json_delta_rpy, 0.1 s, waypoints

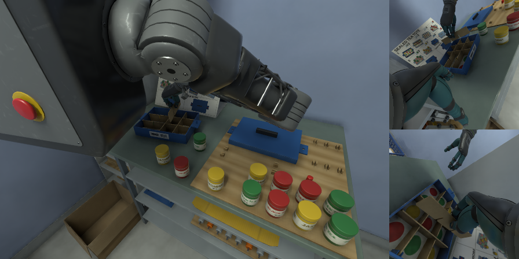R 448 -48 131, 38 2 -93, 4 100 4, 0, tips 13 40 124, 23 50 125, 7 53 126, -10 43 56. L 303 246 114, 0 0 -100, -71 71 0, 96, tips 15 12 123, 21 -106 124, 4 -106 125, -13 -107 122. Base. Camera -242 -350 532, 77 23 -59, 26 -97 -5

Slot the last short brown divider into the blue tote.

{"right": {"position": {"x": 3.0, "y": 90.3, "z": -3.3}, "rotation": {"roll": -0.5, "pitch": -0.2, "yaw": -1.9}, "thumb": {"thumb_x": 4.7, "thumb_y": 28.0, "thumb_z": -14.0}, "index": {"index_x": -3.5, "index_y": -13.6, "index_z": -6.8}, "middle": {"middle_x": -2.4, "middle_y": -14.1, "middle_z": -8.0}, "ring": {"ring_x": 0.0, "ring_y": -0.1, "ring_z": -0.2}}, "left": {"position": {"x": 0.1, "y": 0.2, "z": -0.1}, "rotation": {"roll": -0.1, "pitch": 0.0, "yaw": 0.0}}}
